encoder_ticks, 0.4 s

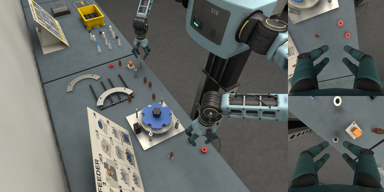R joints 71 102 -120 131 -124 52 -93, 226 -382 944, 0 0 -100, 67 -74 0, 33, tips 18 -25 131, 19 24 131, -19 25 131, -19 -25 131. L joints 96 82 -121 129 75 -71 30, 340 305 1031, -1 0 -100, -94 33 1, 36, tips 18 26 131, 19 -26 131, -19 -26 131, -19 26 131. Torso joints 879. Base. Camera 714 544 1753, -31 -57 -76, -87 49 -2
2853,3212,681,3537,641,2641,994,33,18,-25,131,19,24,131,-19,25,131,-19,-25,131,3144,2980,676,3516,2904,1240,2388,36,18,26,131,19,-26,131,-19,-26,131,-19,26,131,879,0,0,2048

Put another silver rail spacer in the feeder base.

2847,3197,674,3525,631,2630,1004,33,18,-25,131,19,25,131,-19,25,131,-19,-25,131,3144,2984,677,3517,2901,1240,2381,36,18,26,131,19,-25,131,-19,-26,131,-19,26,130,879,0,0,2048
